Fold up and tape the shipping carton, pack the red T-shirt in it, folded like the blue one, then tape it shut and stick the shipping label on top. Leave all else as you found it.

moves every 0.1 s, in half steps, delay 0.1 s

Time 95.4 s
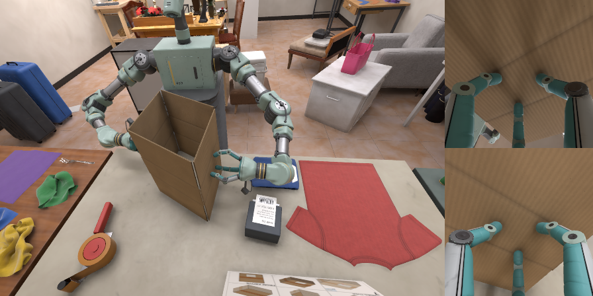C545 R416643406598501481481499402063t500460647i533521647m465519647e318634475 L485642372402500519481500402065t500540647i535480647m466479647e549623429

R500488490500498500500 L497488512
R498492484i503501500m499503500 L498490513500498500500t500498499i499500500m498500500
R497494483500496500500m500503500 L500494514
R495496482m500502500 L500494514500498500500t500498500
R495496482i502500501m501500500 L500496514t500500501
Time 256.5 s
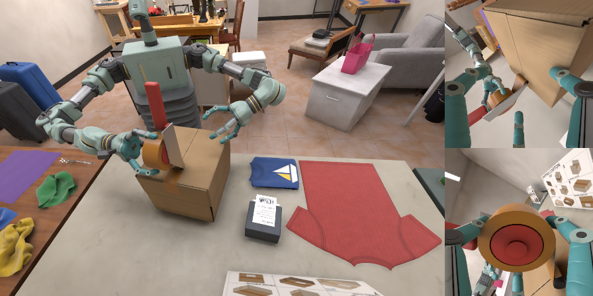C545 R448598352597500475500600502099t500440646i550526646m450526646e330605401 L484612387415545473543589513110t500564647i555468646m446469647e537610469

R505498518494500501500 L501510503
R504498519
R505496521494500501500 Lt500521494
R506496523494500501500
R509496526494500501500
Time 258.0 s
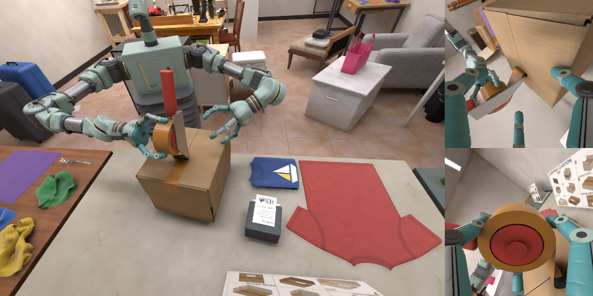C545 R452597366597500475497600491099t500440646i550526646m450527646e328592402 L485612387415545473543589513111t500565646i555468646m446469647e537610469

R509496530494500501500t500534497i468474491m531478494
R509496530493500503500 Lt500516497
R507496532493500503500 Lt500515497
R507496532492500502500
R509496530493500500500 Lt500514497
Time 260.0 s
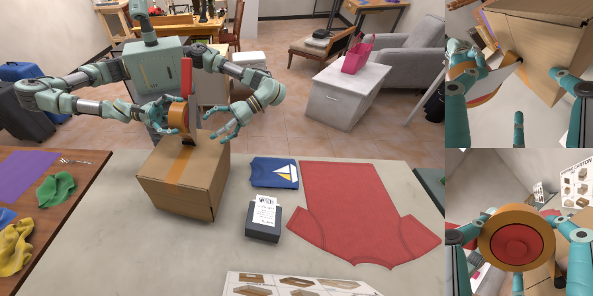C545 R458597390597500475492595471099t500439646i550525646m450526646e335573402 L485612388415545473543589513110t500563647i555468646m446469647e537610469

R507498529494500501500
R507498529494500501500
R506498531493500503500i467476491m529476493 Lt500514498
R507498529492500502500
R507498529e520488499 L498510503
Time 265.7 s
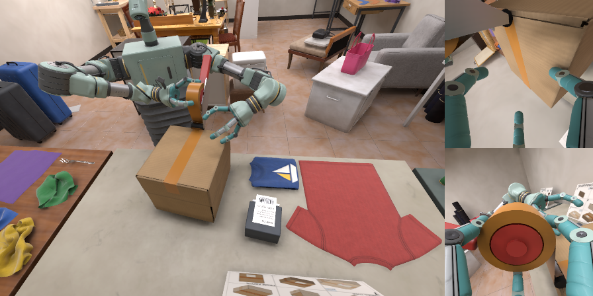C545 R467600425597500475483576437099t500439646i551525646m451526647e363562403 L485612388415545473543589513110t500563647i555468646m446469647e537610469

R502510518494500501500
R503512517496500499500 Lt500518496
R503514514496500499500
R502512508496500499500
R501510506
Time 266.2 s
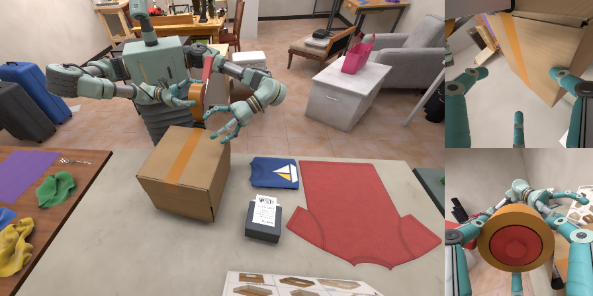C545 R468603428597501475482573434100t500439646i547527646m447524646e366564402 L485612388415545473543589513110t500563646i555468646m446469647e536611469

R499508504497500501500t501535496m532477493
R498508503
R496508502 Lt500518497
R497508501i471474491m532478493
R497508501
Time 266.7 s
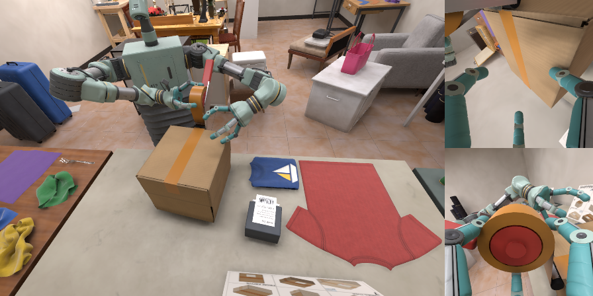C545 R468606428597501475482572433099t500439646i547528646m447524646e368567401 L485612387415545473543589513110t500563646i555468646m446469647e537610469

R499508502 L496510502
R499508502i472473491m533479493
hold
R498502499
hold
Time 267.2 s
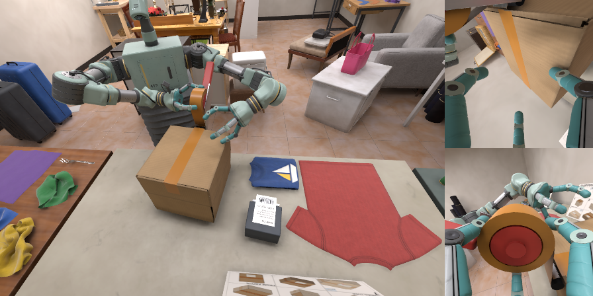C545 R468608428597501475482572433099t500440646i547527646m447525646e369570401 L485612387415545473543589513110t500563647i555468646m446469647e537610469

L496508502t500517496
Ri472472491m533480493 Lt500517497
L496510502
Lt500516497
hold
Ri473471491m534481493
hold
R497496501
Lt500515497
R497498501
R497500498
R496502495 L496508502
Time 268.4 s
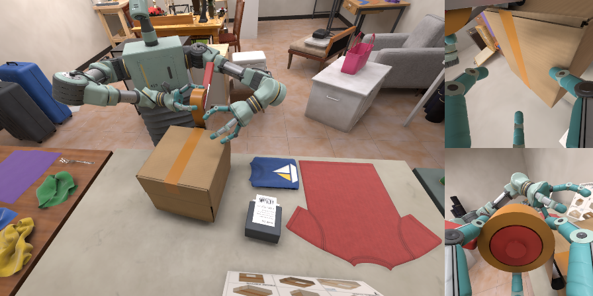C545 R468608428597501475482573434099t500439646i548527646m448525647e369570401 L485612387415545473543589513110t500563646i555468646m446469647e537610469

R496504495i473470491m535482493
R496506495 L496510502
R497508498
R497508498
R497510498
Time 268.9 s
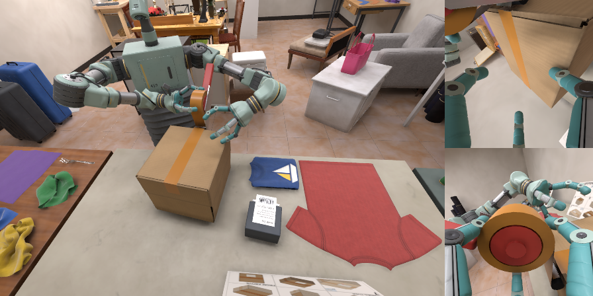C545 R468610428597501475483573434099t500439646i548527646m448525647e368572400 L485613388415545473543589513110t500563646i555468646m446469647e536611469

R498510496
R498510496
R497510498
R497510498i474469491m536483493
R497512498
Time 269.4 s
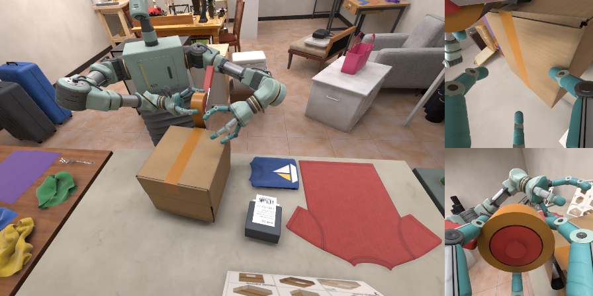C545 R468613428597501475483573434099t500439646i548527646m448525647e369575399 L485613388415545473543589513110t500563646i555468646m446469647e536610469

R497510498e506506502
R497512498
R497510498
R497508498
R497506498
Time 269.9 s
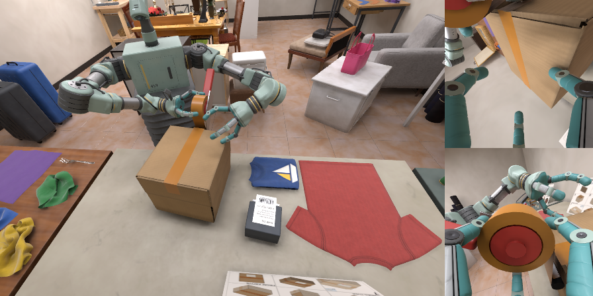C545 R468616428597500475483573434099t500439646i548527646m448525647e369578399 L485613388415545473543589513110t500562646i555468646m446469647e536611469

R497504498
Rm537483492
hold
hold
hold
hold
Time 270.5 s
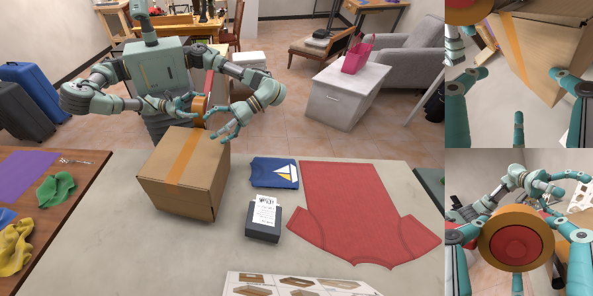C545 R468617428597501475483573434099t500439646i549526646m448526646e370578399 L485613388415545473543589513109t500562647i555468646m446469647e536611469

Lt500516498
hold
R498498496
hold
R498500496 Lt500516497
R498500496
R497502498
R497502498
R498502496
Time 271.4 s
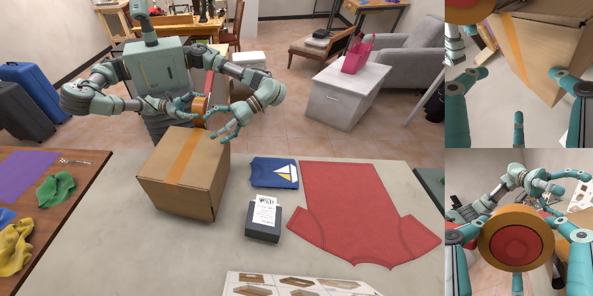C545 R468618428597501475483573434099t500439646i549526646m448526646e370579399 L485613388415545473543589513109t500562647i555468646m446469647e536611469

R498502496i474469490m537484492
R498502496497502501500
R496504495498502499500 Lt500517496
R497502493
hold
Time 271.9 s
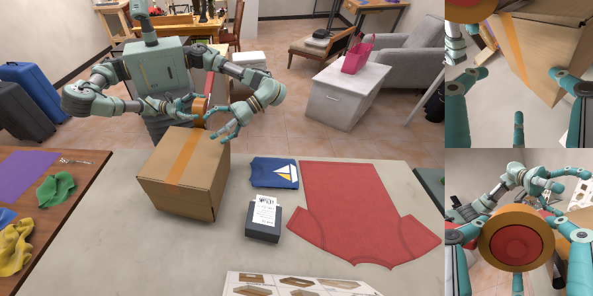C545 R468619428597500475483574435099t500439646i550526646m450526646e370581399 L485613387415545473543589513109t500562647i555468646m446469647e536611469

R496496495498500499500
R496496495500500500500
R496494492503500499500
R497492491504502498500
R495492489507502497500i471471491m534481492
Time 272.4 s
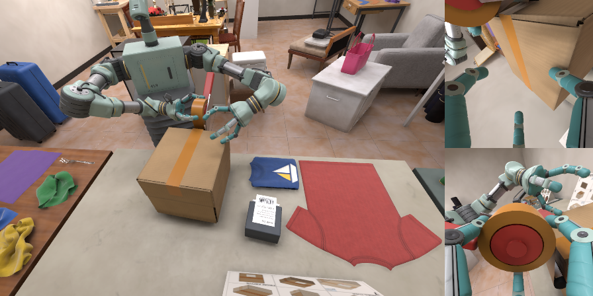C545 R468619427597501475484576437099t500439646i550525646m450527646e368581398 L485613387415545473543589513110t500563646i555468646m446469647e536611469

R493492488507502497500
R495492487507500497500
R495492487508500496500
R495492487509500497500
R495494487509502497500
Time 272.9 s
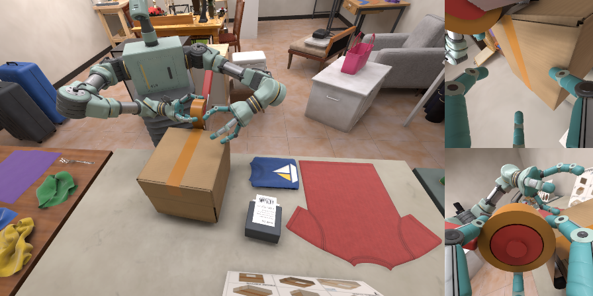C545 R467618424597500475486581444099t500439646i550525646m450527646e365581398 L485613387415545473543589513110t500563646i555468646m446469647e537611469

R495494487509502497500
R495494487509502497500 Lt500517497
R493492488507500497500
R495492489507500497500
R495492489507500497500
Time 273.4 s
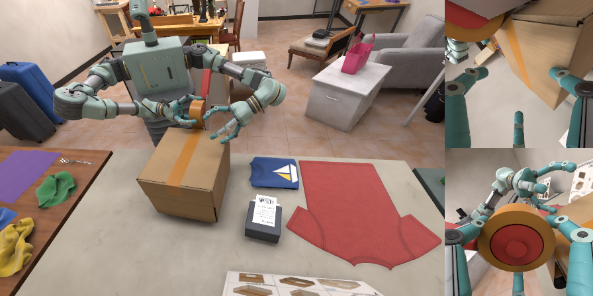C545 R467617422597500475487586450099t500440646i550525646m450527646e362582398 L485613387415545473543589513110t500563646i555468646m446469647e537611469

R495492489507502497500e493494500
R495494489507502497500i471472491m534480492
R495494487507502497500
R495496487507502497500 Lt500516498
R495496487508502498500
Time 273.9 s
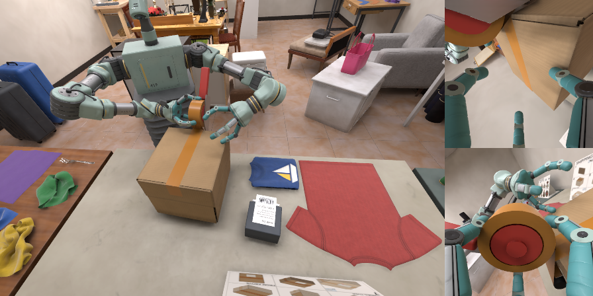C545 R466616421597500476489589456099t500439646i550525646m450526646e360582398 L485612387415545473543589512110t500563646i555468646m446469647e536610469

R496496485508502498500
R494498484508502498500
R494498484507502497500
R494500484506502499500
R496500485504504498500 L496510502
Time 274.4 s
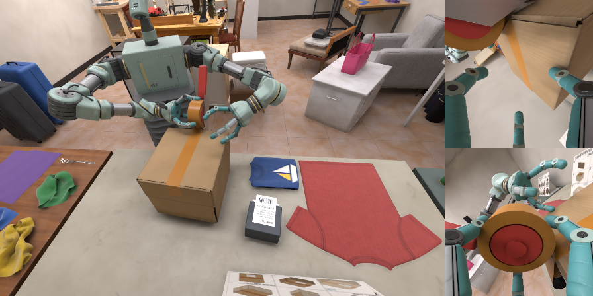C545 R466616419597500476491592463099t500439646i550525646m450526646e357582397 L485612387415545473543589512110t500563647i555468646m446469647e536610469

R496500485503504499500
R497500486503504499500
R497500486503502499500 Lt500516496
R496502488
R496502488500502500500i471473492m534480492
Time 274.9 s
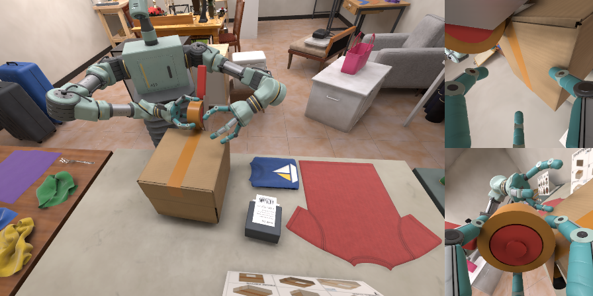C545 R465616418597500476492594466099t500439646i550525646m450526646e356583397 L485612388415545473543589512110t500563647i555468646m446469647e536610469

R497502491500504500500 Lt500516497
hold
hold
R497502493499502502500
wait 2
Lt500515498
